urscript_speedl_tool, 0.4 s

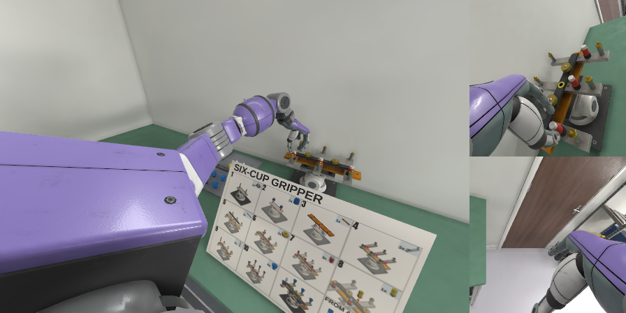R 461 41 -347, 0 100 0, 96 0 29, 96, tips 15 -12 123, 21 106 124, 4 106 125, -13 107 122. L 259 318 585, 3 100 4, -97 4 -25, 29, tips 15 -25 125, 24 -68 125, 7 -69 125, -10 -40 66. Base. Head 63 32. Camera 517, 0 52 85, 100 0 0

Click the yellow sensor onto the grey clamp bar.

speedl(in_tool([0.000, 0.000, 0.000, 0.00, 0.00, 0.00]), a=5) # right
rq_move(0) # right
set_thumb([0.000, 0.000, 0.000]) # right
set_index([0.000, 0.000, 0.000]) # right
set_middle([0.000, 0.000, 0.000]) # right
set_ring([0.000, 0.000, 0.000]) # right
speedl(in_tool([0.001, -0.001, -0.034, 0.00, 0.00, 0.00]), a=5) # left
rq_move(178) # left
set_thumb([0.000, 0.000, 0.000]) # left
set_index([0.000, -0.002, 0.003]) # left
set_middle([0.000, 0.000, 0.000]) # left
set_ring([0.000, 0.000, 0.000]) # left
set_base([0.000, 0.000, 0.000])
set_head([0.00, 0.00])
